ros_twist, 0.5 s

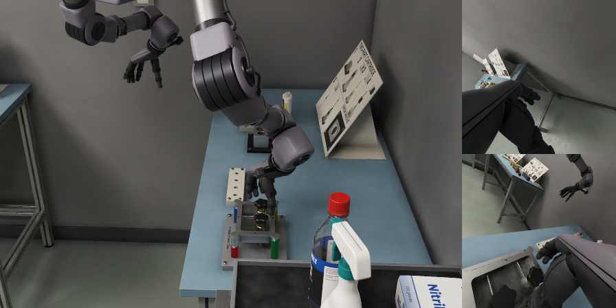R 122 -338 108, -1 0 -100, 45 89 0, 73, tips 15 3 124, 25 91 126, 5 91 125, -15 91 122, -37 91 109. L 473 367 156, -9 -3 -100, -1 -100 3, 96, tips 15 12 123, 26 -105 124, 5 -106 125, -16 -106 122, -40 -102 103. Base. Camera -900 -978 898, 71 51 -48, 58 -81 0

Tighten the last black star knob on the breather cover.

right_twist: {linear: {x: 0.077, y: 0.058, z: 0.141}, angular: {x: 0.00, y: 0.00, z: 0.00}}
right_gripper: {position: 0.073}
right_thumb: {thumb_x: 0.000, thumb_y: 0.000, thumb_z: 0.000}
right_index: {index_x: 0.000, index_y: 0.000, index_z: 0.000}
right_middle: {middle_x: 0.000, middle_y: 0.000, middle_z: 0.000}
right_ring: {ring_x: 0.000, ring_y: 0.000, ring_z: 0.000}
right_little: {little_x: 0.000, little_y: 0.000, little_z: 0.000}
left_twist: {linear: {x: 0.000, y: 0.000, z: 0.000}, angular: {x: 0.00, y: 0.00, z: 0.00}}
left_gripper: {position: 0.096}
left_thumb: {thumb_x: 0.000, thumb_y: 0.000, thumb_z: 0.000}
left_index: {index_x: 0.000, index_y: 0.000, index_z: 0.000}
left_middle: {middle_x: 0.000, middle_y: 0.000, middle_z: 0.000}
left_ring: {ring_x: 0.000, ring_y: 0.000, ring_z: 0.000}
left_little: {little_x: 0.000, little_y: 0.000, little_z: 0.000}
cmd_vel: {linear: {x: 0.000, y: 0.000}, angular: {z: 0.000}}
